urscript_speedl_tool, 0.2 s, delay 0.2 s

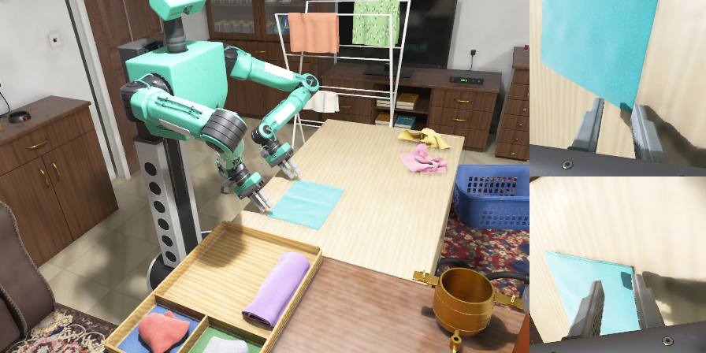R -54 854 1243, 58 76 -29, -68 65 35, 29. L 62 853 1466, 58 76 -30, -67 65 35, 29. Base. Camera 1668, -3 51 86, 100 7 0

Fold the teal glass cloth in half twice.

speedl(in_tool([-0.006, -0.071, -0.080, -0.61, 0.00, 0.01]), a=5) # right
rq_move(159) # right
speedl(in_tool([0.003, -0.079, -0.083, -0.62, 0.00, 0.01]), a=5) # left
rq_move(160) # left
set_base([0.000, 0.000, 0.00])
